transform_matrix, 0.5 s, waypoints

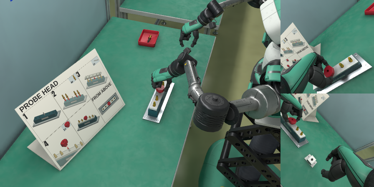R 467 -140 142, 0 0 -100, 94 34 0, 19, tips 15 23 124, 15 71 126, 6 43 74, -10 41 66, -21 39 59. L 501 148 88, 0 0 -100, -100 -7 0, 20, tips 13 -22 124, 17 -71 125, 6 -44 70, -10 -40 62, -22 -41 56. Base. Camera 203 1074 1036, 28 -64 -71, -92 -40 0
right matrix: -0.343 0.939 0.001 0.467 0.939 0.343 0.004 -0.140 0.004 0.002 -1.000 0.142; gripper: 0.019; thumb: 0.015 0.023 0.124; index: 0.015 0.071 0.126; middle: 0.006 0.043 0.074; ring: -0.010 0.041 0.066; little: -0.021 0.039 0.059
left matrix: 0.074 -0.997 0.003 0.501 -0.997 -0.074 0.001 0.148 -0.001 -0.003 -1.000 0.088; gripper: 0.020; thumb: 0.013 -0.022 0.124; index: 0.017 -0.071 0.125; middle: 0.006 -0.044 0.070; ring: -0.010 -0.040 0.062; little: -0.022 -0.041 0.056
base: 0.000 0.000 0.000

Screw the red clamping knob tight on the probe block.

right matrix: -0.343 0.939 0.001 0.467 0.939 0.343 0.004 -0.140 0.003 0.002 -1.000 0.142; gripper: 0.018; index: 0.015 0.070 0.125; middle: 0.006 0.044 0.074
left matrix: 0.074 -0.997 0.003 0.501 -0.997 -0.074 0.001 0.149 -0.001 -0.003 -1.000 0.088; gripper: 0.000; thumb: 0.005 -0.043 0.122; index: 0.026 -0.051 0.122; little: -0.021 -0.041 0.055
